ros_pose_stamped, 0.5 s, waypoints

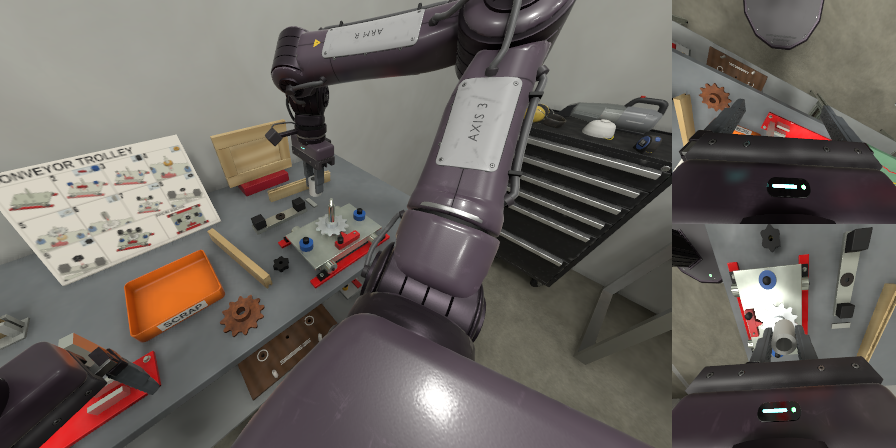R 373 -492 216, 0 1 -100, 92 -40 0, 31. L 319 28 223, 0 0 -100, 0 100 0, 110. Camera 92 -76 537, 34 -65 -68, -89 -46 0
right_pose: {position: {x: 0.3730, y: -0.4923, z: 0.2158}, orientation: {x: -0.836, y: -0.549, z: -0.003, w: 0.002}}
right_gripper: {position: 0.0311}
left_pose: {position: {x: 0.3188, y: 0.0284, z: 0.2226}, orientation: {x: 0.000, y: -1.000, z: -0.001, w: 0.001}}
left_gripper: {position: 0.1100}

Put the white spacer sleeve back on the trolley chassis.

right_pose: {position: {x: 0.3414, y: -0.5223, z: 0.1978}, orientation: {x: -0.836, y: -0.549, z: 0.001, w: 0.002}}
right_gripper: {position: 0.0000}
left_pose: {position: {x: 0.3184, y: 0.0285, z: 0.2223}, orientation: {x: 0.000, y: -1.000, z: 0.000, w: 0.001}}
